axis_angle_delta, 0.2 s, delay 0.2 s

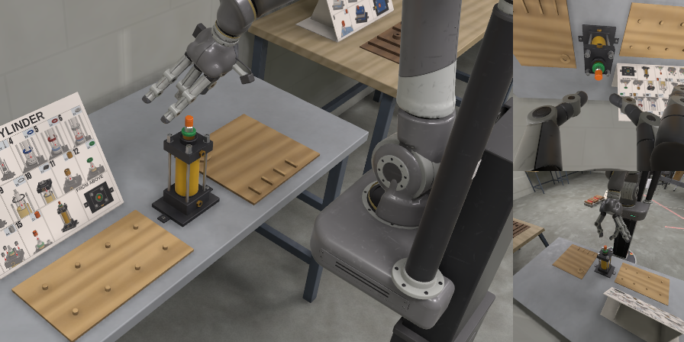R 577 31 337, 40 2 -92, -1 100 2, 38, tips 0 -31 176, 30 123 158, 0 30 178, -30 123 159. Base. Camera -253 967 1101, 44 -65 -62, -78 -62 10

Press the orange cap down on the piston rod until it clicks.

position: -0.5 0.1 1.0; rotation: 0.01 -1.00 -0.02 8.1; gripper: 5.0; thumb: 0.0 -0.6 0.0; index: 0.0 0.1 -0.1; middle: 0.0 0.6 0.0; ring: 0.0 0.3 -0.2
